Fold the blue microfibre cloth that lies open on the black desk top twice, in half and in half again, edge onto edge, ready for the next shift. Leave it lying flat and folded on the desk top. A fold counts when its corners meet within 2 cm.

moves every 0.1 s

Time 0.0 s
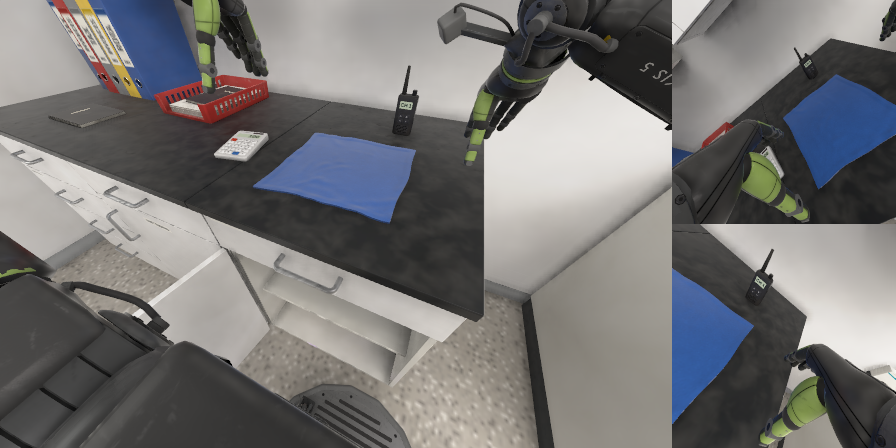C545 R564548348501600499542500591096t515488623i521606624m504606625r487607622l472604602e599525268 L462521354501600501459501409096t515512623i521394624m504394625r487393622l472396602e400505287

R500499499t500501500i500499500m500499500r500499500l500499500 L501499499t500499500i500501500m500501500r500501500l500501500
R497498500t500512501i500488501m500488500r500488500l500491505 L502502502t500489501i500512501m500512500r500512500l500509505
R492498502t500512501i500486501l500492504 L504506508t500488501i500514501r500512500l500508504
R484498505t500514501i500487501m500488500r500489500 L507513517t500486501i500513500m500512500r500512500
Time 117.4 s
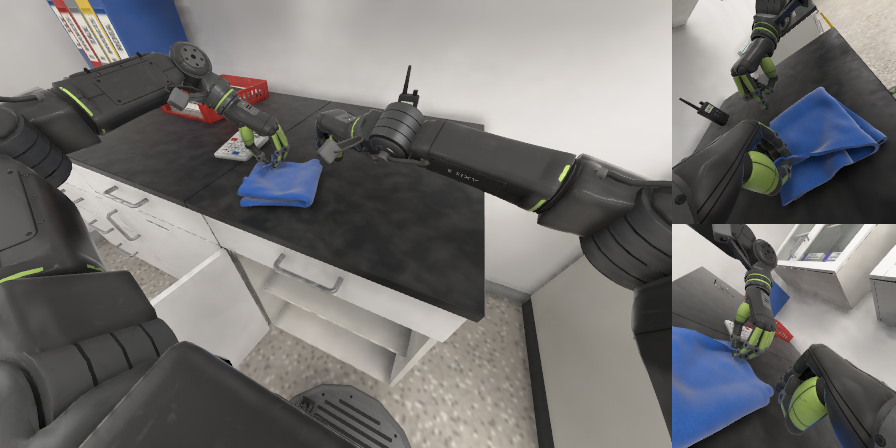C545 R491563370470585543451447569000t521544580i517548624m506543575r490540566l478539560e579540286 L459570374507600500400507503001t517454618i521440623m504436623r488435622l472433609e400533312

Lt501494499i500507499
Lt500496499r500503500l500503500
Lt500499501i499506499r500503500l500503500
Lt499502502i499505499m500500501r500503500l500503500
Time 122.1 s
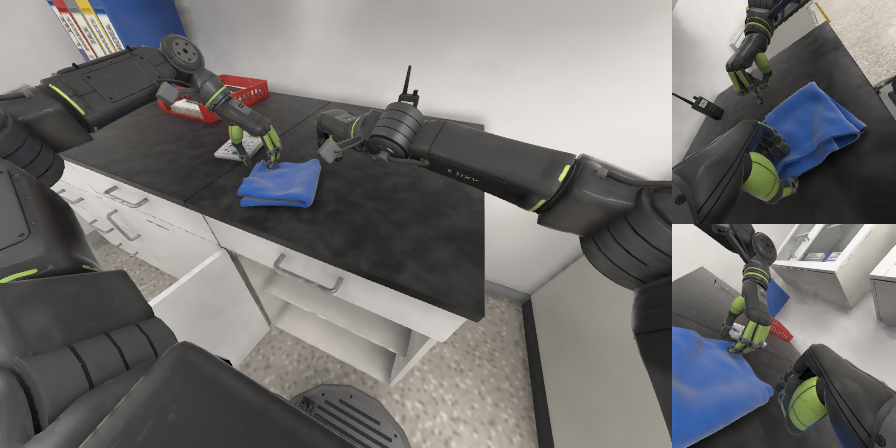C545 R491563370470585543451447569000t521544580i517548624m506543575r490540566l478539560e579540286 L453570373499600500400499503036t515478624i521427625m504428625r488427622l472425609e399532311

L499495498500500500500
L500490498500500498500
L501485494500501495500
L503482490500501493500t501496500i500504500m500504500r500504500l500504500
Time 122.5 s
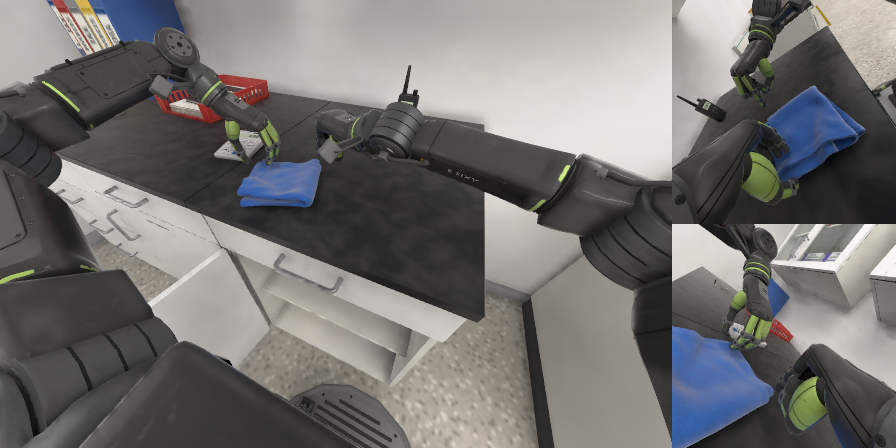C545 R491563370470585543451447569000t521544580i517548624m506543575r490540566l478539560e579540286 L453566372503600500400503504038t514480624i521426625m504426625r488426622l472424609e398532310

L504482486500501493500t501493499i500503500m500501500
L505484483500502493500t500497500i500503500m500503500
L506487480499502492500t500493499i500503500
L507489479499502492500t500501500i500501500
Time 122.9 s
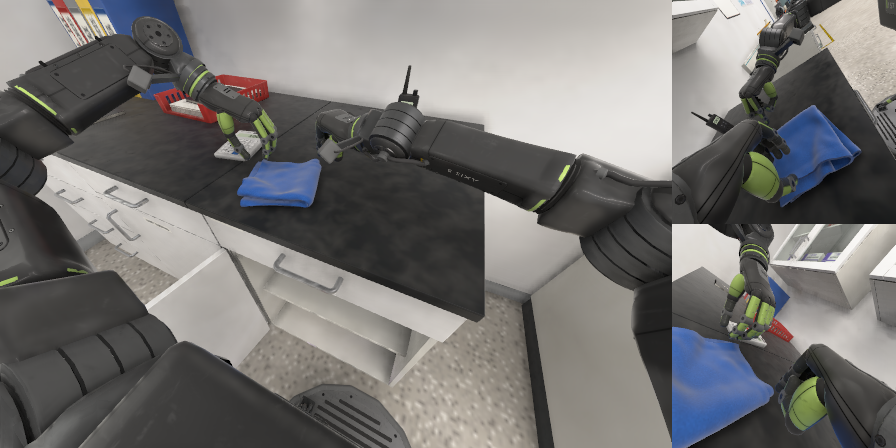C545 R491563370470585543451447569000t521544580i517548624m506543575r490540566l478539560e579540286 L455560366514599499401514506029t515474624i521430625m504429625r488429621l472427609e394535306

L507493478499501492500
L506496479499501493500i500499500
L505499484500501495500
L504500489500501496500
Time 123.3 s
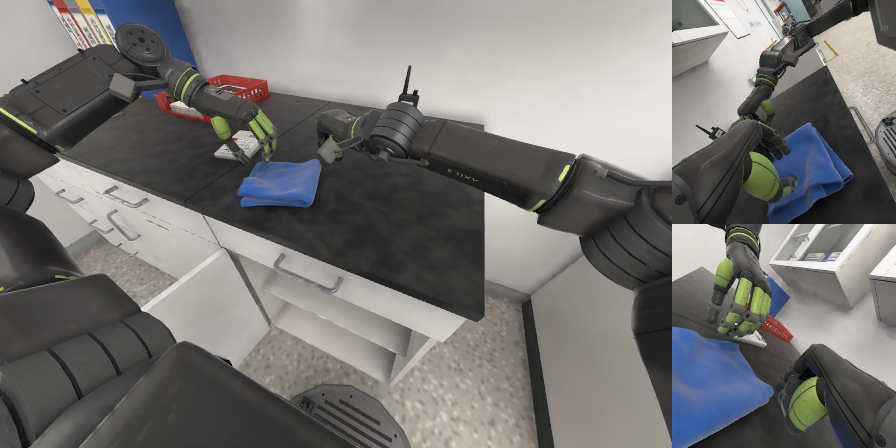C545 R493563368470585544451447569000t521544580i517548624m506543575r490540566l478539560e581540283 L460558355524597498403524508030t515476624i521430625m504430625r488429621l472427609e391539300

L502500494
hold
hold
L499499499500499502500t500496500i500505500m500505500r500505500l500505500
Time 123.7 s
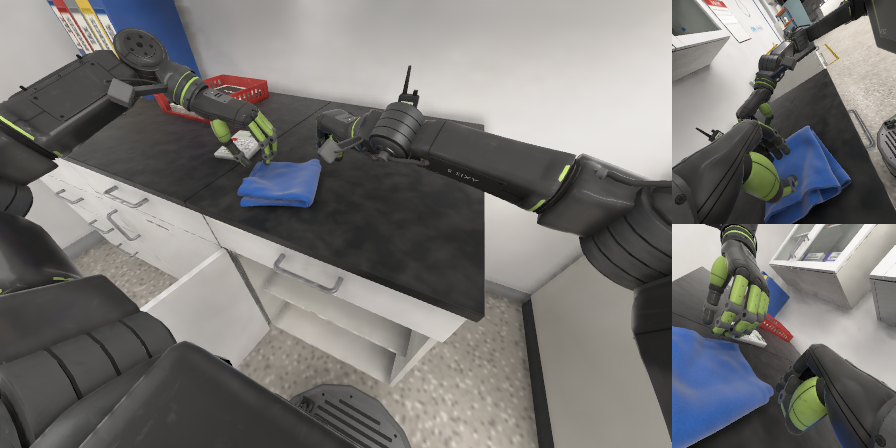C545 R491563370470585543451447569000t521544580i517548624m506543575r490540566l478539560e579540286 L459559356525597498404525508030t515476624i521430625m504430625r488430621l472428609e389541301

L498501498500499504500
L497503498500499506500i500506500m500505500r500505500l500505500
L496506498501498508500t500497500i500503500m500503500r500503500l500503500
L497507497501498508500m500501500
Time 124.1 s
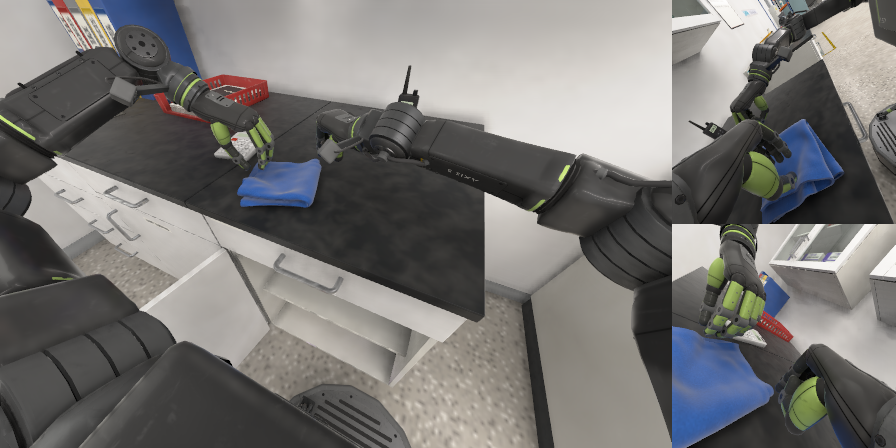C545 R491563370470585543451447569000t521544580i517548624m506543575r490540566l478539560e579540286 L457561356516599499401516505020t515471624i521437626m504436625r488436622l472434609e389541301

L498507497501498508500t501491498i500505498m500503499
L499505498501498507500t500499500i500502500m500501500
L500504498500499505500t500494498i500503499m500502499
L500505498t499502500i500499500m500499500
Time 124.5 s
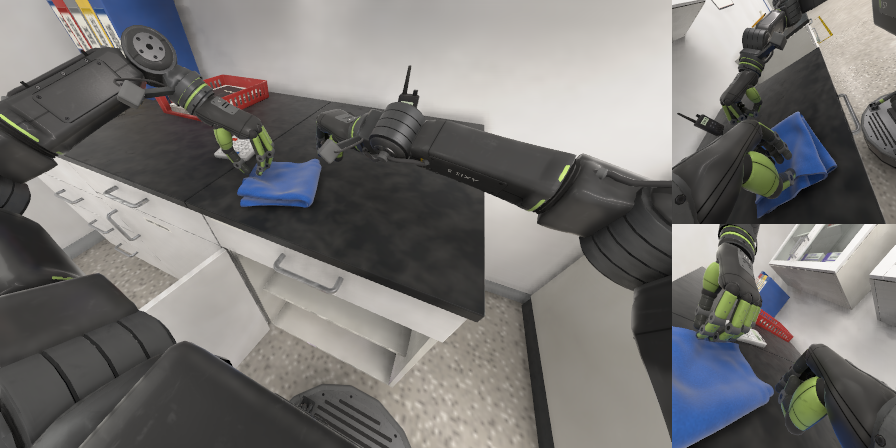C545 R491563370470585543451447569000t521544580i517548624m506543575r490540566l478539560e579540286 L456564356508600500400508503013t516467623i521440625m504438625r488436621l472434609e389540302

L500507497t499503501i500497500
L500509497i500497501m500499501
L501508497t500502501
L501507496
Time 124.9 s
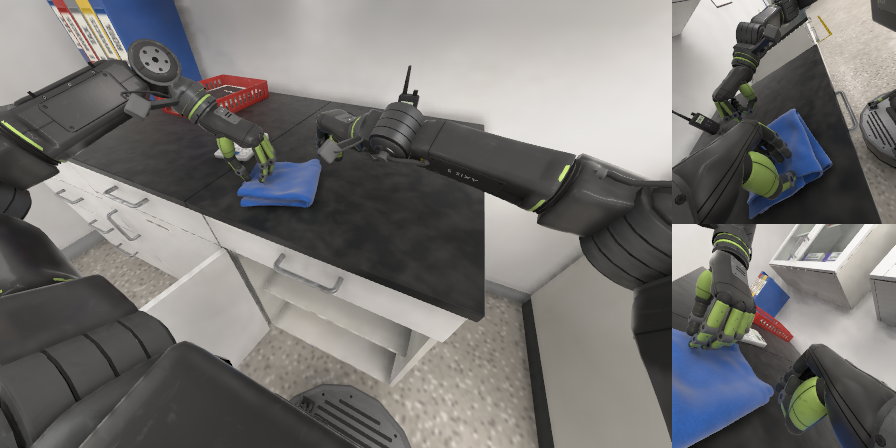C545 R493563368470585544451447569000t521544580i517548624m506543575r490540566l478539560e581540283 L458567353507600499400507504018t515470624i521437625m504437625r488436621l472434609e390541299

L500505495
L500503496
L500501497
L501500497
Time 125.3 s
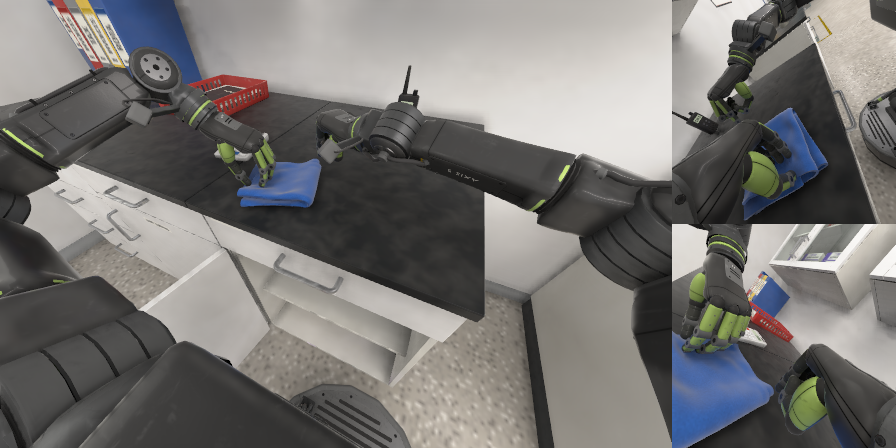C545 R493563368470585544451447569000t521544580i517548624m506543575r490540566l478539560e581540283 L458569352507600499400507504018t515470624i521437625m504437625r488436621l472434609e389543298

L501499498
hold
hold
L500496498501500499500t500506500i500494500m500494500r500494500l500494500
L499493498500500496500t500508500i500493500m500493500
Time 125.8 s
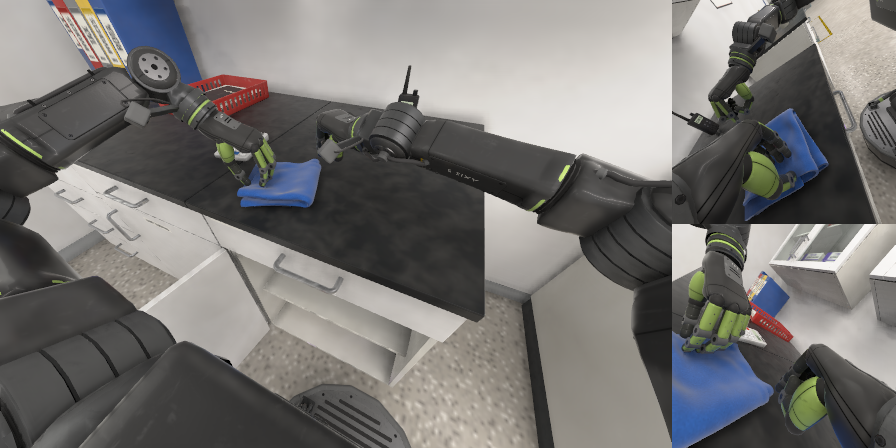C545 R491563370470585543451447569000t521544580i517548624m506543575r490540566l478539560e579540286 L456569354509600500400509503023t515472624i521434625m504434625r488433622l472431609e387544300

L497490498500500493500r500495500l500495500
L495488497500499491500t500503500r500498500
L492488495500499490500
L490490494500500489500t500499500
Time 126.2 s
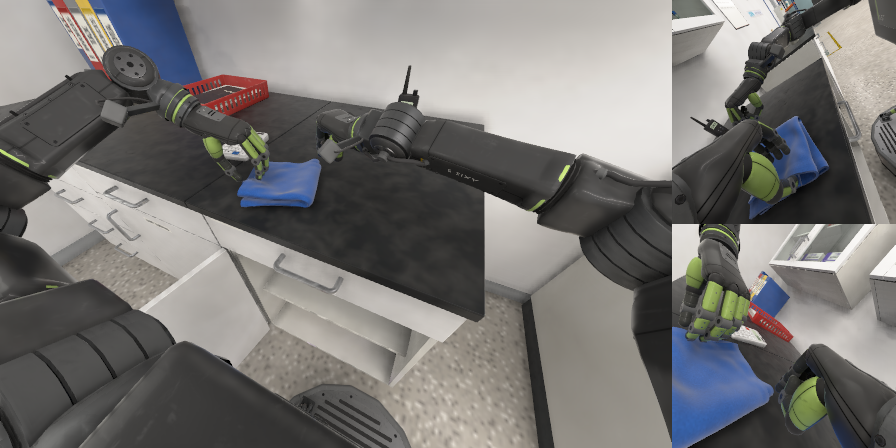C545 R491563370470585543451447569000t521544580i517548624m506543575r490540566l478539560e579540286 L454565353520598500402520502032t515477624i521430625m504430625r488430622l472428609e385548297

L488494492499501489500
L488498491499500490500
L490503492500500490500
L493507493500500490500
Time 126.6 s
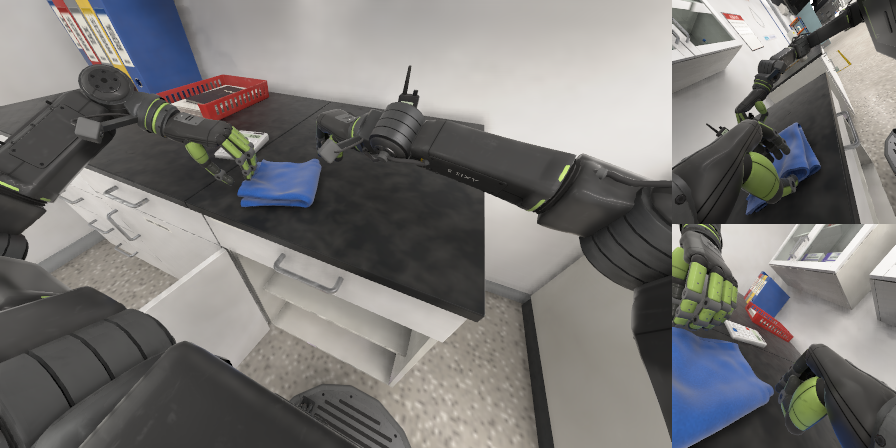C545 R493563368470585544451447569000t521544580i517548624m506543575r490540566l478539560e581540283 L451564347538593499408538503031t515476624i521430625m504430625r488430622l472428609e384556290

L496508495499500492500
L499506496500500495500
L500503498500500498500
hold
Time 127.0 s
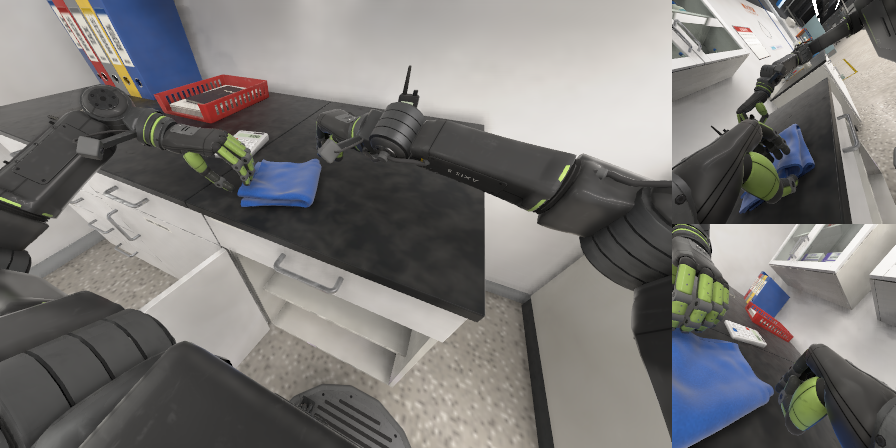C545 R494563368470585544451447569000t521544580i517548624m506543575r490540566l478539560e581540283 L450567346544590499410544503031t515476624i521430625m504430625r488430622l472428609e383561287

L501499499
hold
hold
L504499497
L508500496
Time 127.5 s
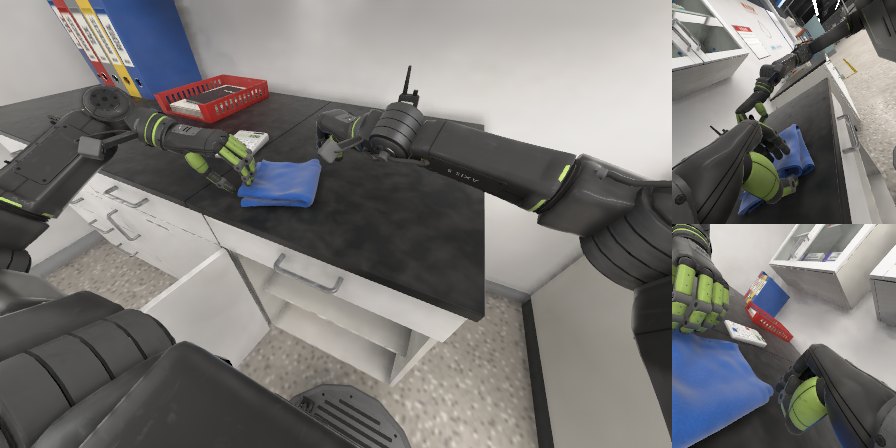C545 R494563368470585544451447569000t521544580i517548624m506543575r490540566l478539560e581540283 L452567346544590499410544503031t515476624i521430625m504430625r488430622l472428609e383561287

L510501495
L509500496
L507499496
L505498496
